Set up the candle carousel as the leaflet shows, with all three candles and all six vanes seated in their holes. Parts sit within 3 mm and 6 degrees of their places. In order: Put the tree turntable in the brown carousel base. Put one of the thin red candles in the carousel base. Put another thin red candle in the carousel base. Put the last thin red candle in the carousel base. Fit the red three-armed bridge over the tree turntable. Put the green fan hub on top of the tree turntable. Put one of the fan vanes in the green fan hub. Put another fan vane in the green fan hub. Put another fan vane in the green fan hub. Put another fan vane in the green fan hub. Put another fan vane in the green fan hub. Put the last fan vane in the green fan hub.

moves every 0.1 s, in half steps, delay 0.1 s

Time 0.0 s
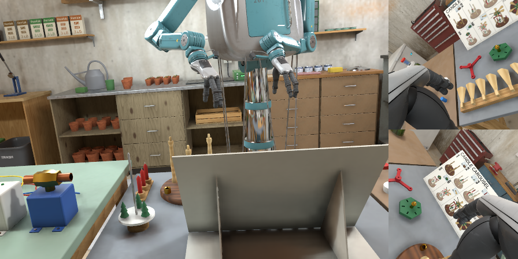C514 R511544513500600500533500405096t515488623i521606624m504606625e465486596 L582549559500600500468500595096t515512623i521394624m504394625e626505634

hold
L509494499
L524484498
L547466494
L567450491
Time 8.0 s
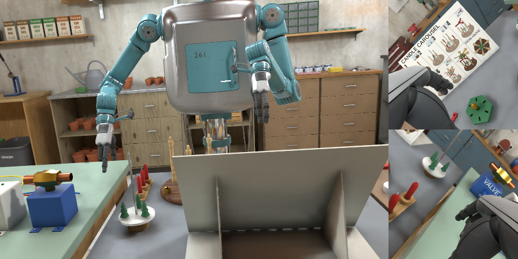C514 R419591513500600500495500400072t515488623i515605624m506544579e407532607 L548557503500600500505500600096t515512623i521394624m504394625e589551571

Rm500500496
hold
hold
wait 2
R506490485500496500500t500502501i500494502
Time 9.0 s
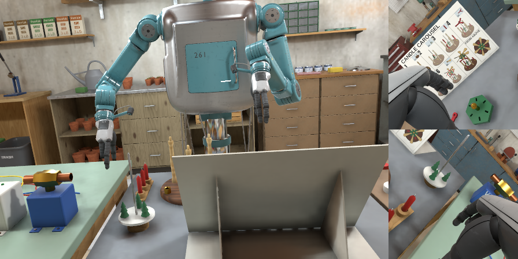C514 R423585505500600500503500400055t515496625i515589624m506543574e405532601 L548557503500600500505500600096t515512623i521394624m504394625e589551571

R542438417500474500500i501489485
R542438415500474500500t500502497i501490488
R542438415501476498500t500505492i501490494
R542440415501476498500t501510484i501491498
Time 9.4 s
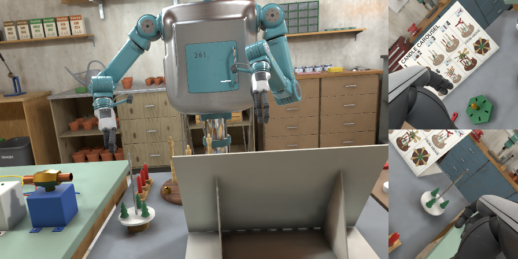C514 R432572487499600500522500402040t515505624i516576609m506543574e404531581 L548557503500600500505500600096t515512623i521394624m504394625e589551571

R542440417498474499500t501510484i501494499
R541436419498474499500t501510489i501495500
R539434419500476500500t500510496
R539434419500476500500t501511499
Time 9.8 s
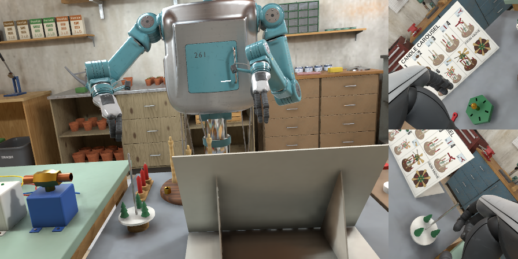C514 R441559470500600500539500408022t517518607i517567608m506543574e409528561 L548557503500600500505500600096t515512623i521394624m504394625e589551571

R541438419498474499500t500502499i500496498m500500499
R540450421498472499500t500497500i500499500m501500500
R538472427500470500500t500501500m501500500
R526526452500472500500m500500501
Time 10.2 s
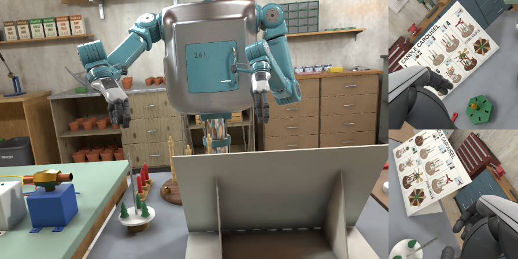C514 R449548453500600500557500418017t517522606i518565607m507543574e418519541 L548557503500600500505500600096t515512623i521394624m504394625e589551571

R512574479498476499500t501505500
R501582496498484499500t500504498i500496498m499500499
R497558501498492499500t501509497i502491496m500500497
R497530501t500501500i500501500m500501500
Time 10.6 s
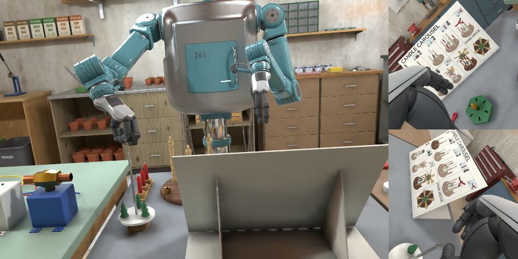C514 R452560448500600500569500427010t517528606i518563607m506543574e426517534 L548557503500600500505500600096t515512623i521394624m504394625e589551571

Rm500500501
R500502500
hold
hold
R500514500
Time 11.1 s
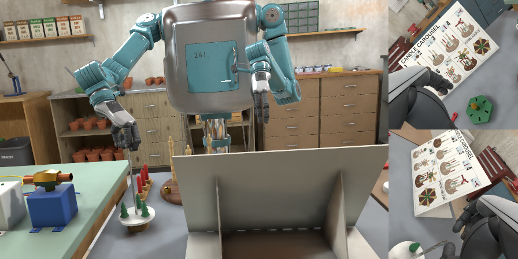C514 R451562449500600500569500428011t517529606i518565607m506543574e427518534 L548557503500600500505500600096t515512623i521394624m504394625e589551571

R500530500501500503500
R503536499
R503532499
R500522500
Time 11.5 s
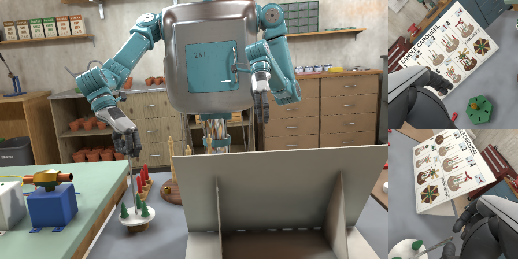C514 R452567448499600500569501428011t517529606i518565607m506543574e429519534 L548557503500600500505500600096t515512623i521394624m504394625e589551571

R500512500
R500504500
hold
Rt500502500i500498500
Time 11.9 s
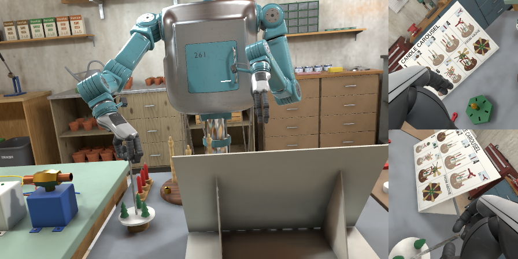C514 R452570448499600500569501428011t517529606i518565607m506543574e430519534 L548557503500600500505500600096t515512623i521394624m504394625e589551571

Rt500505500i500496500
Ri500496500
Ri500496500
Ri500495500
Rt500501500
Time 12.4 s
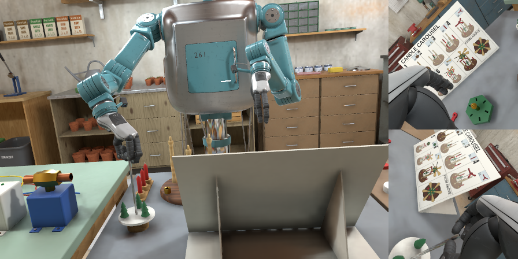C514 R452570448499600500569501428004t517533606i518561607m506543574e429519534 L548557503500600500505500600096t515512623i521394624m504394625e589551571

Rt500502500i500495500
Rt500503500i500495500
Rt500503500i500495500
Ri501495500
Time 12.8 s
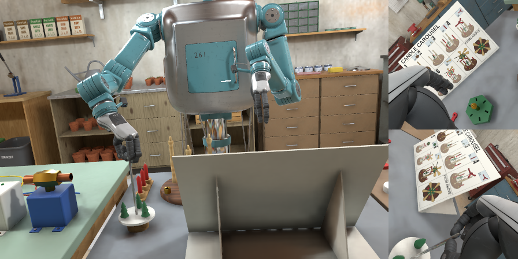C514 R452570448499600500569501428000t517535606i519556608m506543574e429519534 L548557503500600500505500600096t515512623i521394624m504394625e589551571

Rt500499499i500499499
Rt501501498i501498498m500500499
Rt501502498m500500497
Rt501504499i501497499
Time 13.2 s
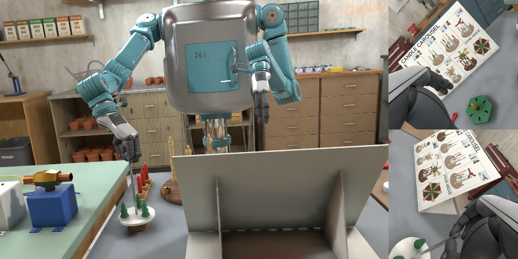C514 R452570448499600500569501428000t518535606i519554608m506543573e429519534 L548557503500600500505500600096t515512623i521394624m504394625e589551571

Ri500497499m500500497
Rt500503499m500500497
R500496500t500503499m500500497
R501492498m500500497
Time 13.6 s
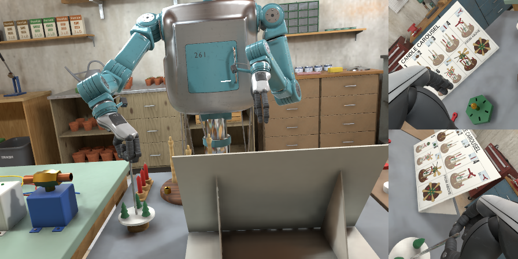C514 R452570448499600500569501428000t518536606i519553608m506543569e429519534 L548557503500600500505500600096t515512623i521394624m504394625e589551571

R501486498i501496498m500500497
R500478500
R499468502
R499460502m500501498
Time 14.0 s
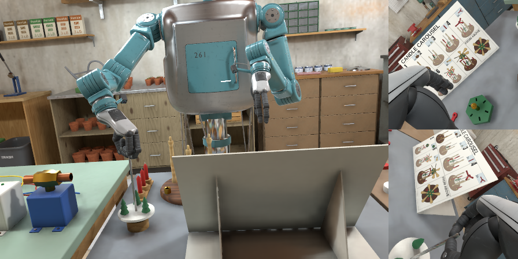C514 R452567448499600500569501428000t518536606i519553608m506543566e429519534 L548557503500600500505500600096t515512623i521394624m504394625e589551571

R500454500
R502454501
R502462501
R500474500
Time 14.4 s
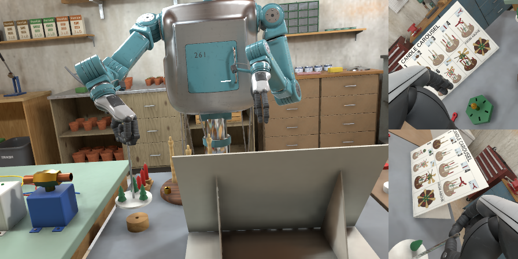C514 R452558449499600500569501428000t518536606i519553608m506544564e427517534 L548557503500600500505500600096t515512623i521394624m504394625e589551571

R500486500
hold
hold
hold
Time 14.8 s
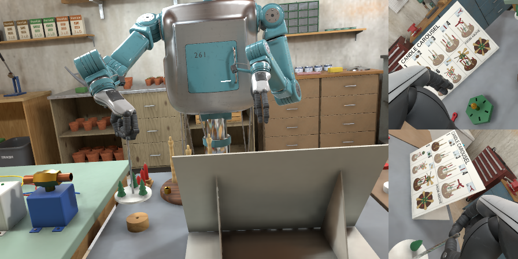C514 R452555449499600500569501428000t517536606i519553608m506544564e426516534 L548557503500600500505500600096t515512623i521394624m504394625e589551571

R500496504
R503492514
R508484529
R514476544
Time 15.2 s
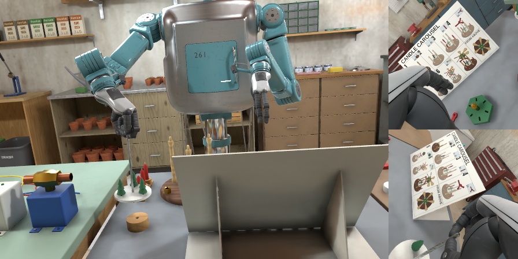C514 R452554450499600500569501428000t518536606i519553608m506544564e425517535 L548557503500600500505500600096t515512623i521394624m504394625e589551571

R519466563501502498500
R525460576501504498500
R529454583
R535450584500502500500
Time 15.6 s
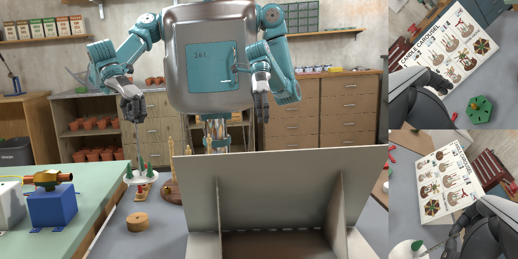C514 R456548462499600500568500427000t517536606i519553608m506544564e418521543 L548557503500600500505500600096t515512623i521394624m504394625e589551571

R541450579503504499500
R545452573503504499500
R554452567
R563450560501502498500
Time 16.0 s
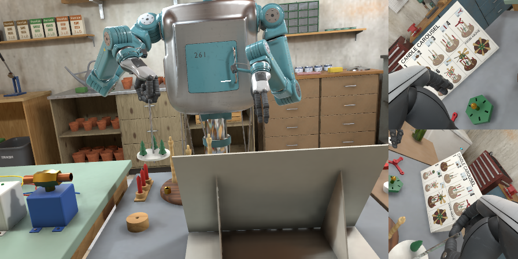C514 R466536480499600499566500425000t517536606i519553608m506544564e414523549 L548557503500600500505500600096t515512623i521394624m504394625e589551571

R570450554501504498500
R574452549502504501500
R573460544502504501500
R568472540
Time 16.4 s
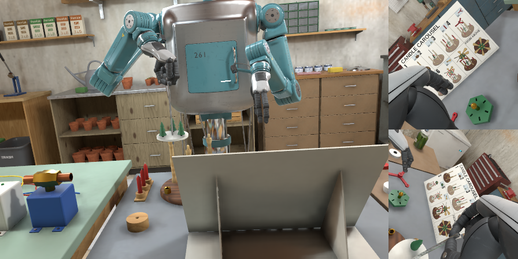C514 R480526492499600499564500423000t517536606i519553608m506544564e418523544 L548557503500600500505500600096t515512623i521394624m504394625e589551571

R556490532501502498500e527498478
R540506524e509494488
R523514513500502500500e499498497
R509516505
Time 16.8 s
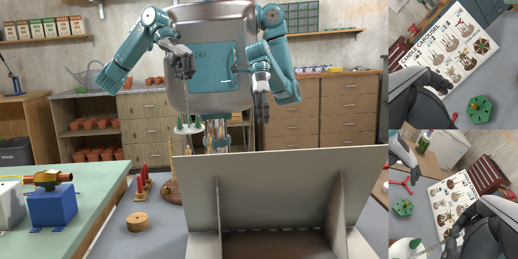C514 R491525498500600500562500422000t517536606i519553608m506544564e424522539 L548557503500600500505500600096t515512623i521394624m504394625e589551571

hold
hold
hold
R499504502t501504498
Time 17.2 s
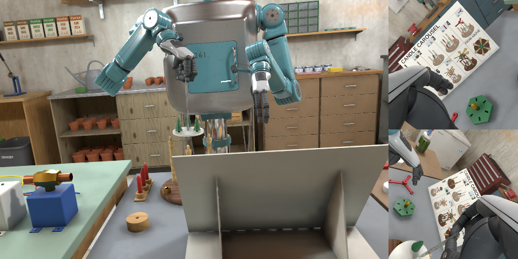C514 R491527498500600500562500422000t517536606i519553608m506544564e424522540 L548557503500600500505500600096t515512623i521394624m504394625e589551570

R499510502
R498520499
R498532499
R497546501500502500500
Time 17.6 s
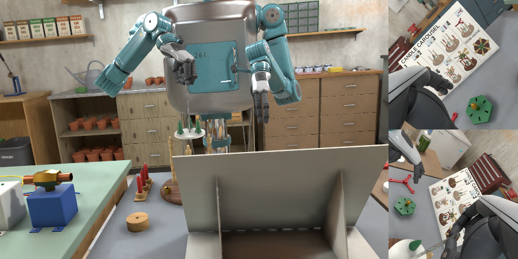C514 R491529499500600500562500422000t518536606i519553608m506544564e423524541 L548557503500600500505500600096t515512623i521394624m504394625e589551571

R497558503
R497570501
R497576501
R497574501
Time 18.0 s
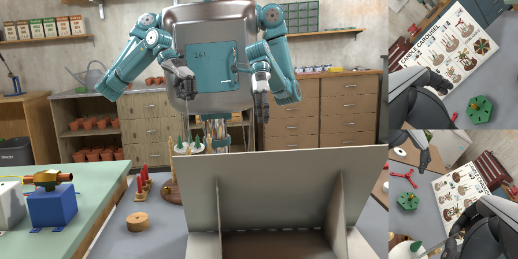C514 R491543499500600500561500421000t518536606i519553608m506544564e421529548 L548557503500600500505500600096t515512623i521394624m504394625e589551571

R499566502
R499552502
R499540502
R500526500
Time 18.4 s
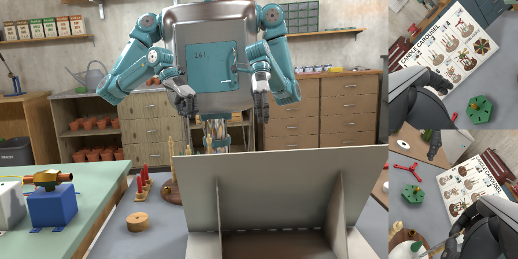C514 R490556499500600500561500421000t518536606i519553608m506544564e419533555 L548557503500600500505500600096t515512623i521394624m504394625e589551571

R500516500
hold
hold
hold
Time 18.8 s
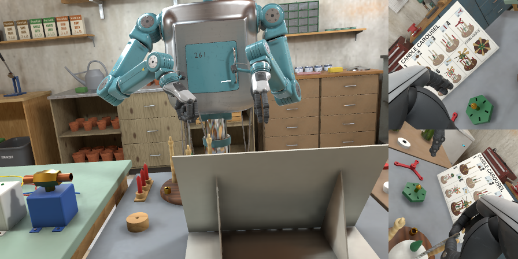C514 R490559499500600500561500421000t518536606i519553608m506544564e419534557 L548557503500600500505500600096t515512623i521394624m504394625e589551571

R501502498
R501504496
R503508497500498500500
R503510497
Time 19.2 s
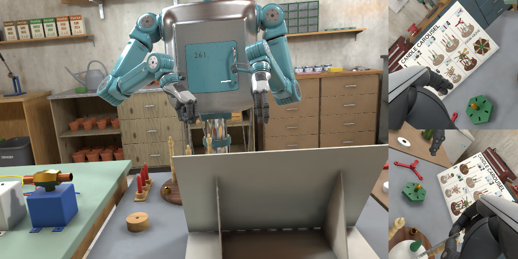C514 R491560499500600500561500421000t518536606i519553608m506544564e419534557 L548557503500600500505500600096t515512623i521394624m504394625e589551571

R501512498
R499512497
R498510499
R500508500
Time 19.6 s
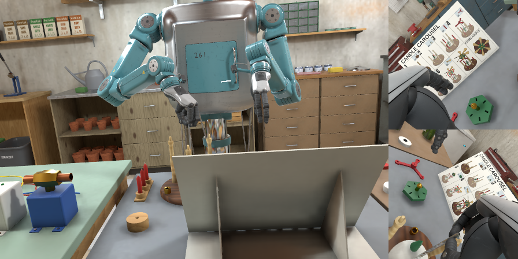C514 R491562498500600500562500422000t518536606i519553608m506544564e420535558 L548557503500600500505500600096t515512623i521394624m504394625e589551571

hold
hold
hold
R499506504
R498510506
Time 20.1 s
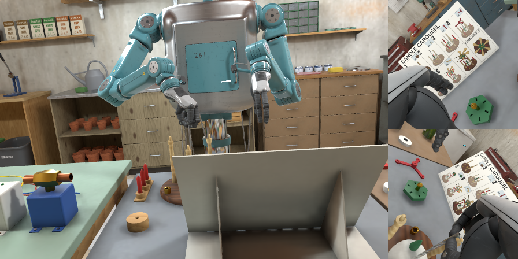C514 R491563498500600500562500422000t518536606i519553608m506544564e420535558 L548557503500600500505500600096t515512623i521394624m504394625e589551571

R495512507
R495512509500498500500
R496514509
R497514507t501503499i500498499
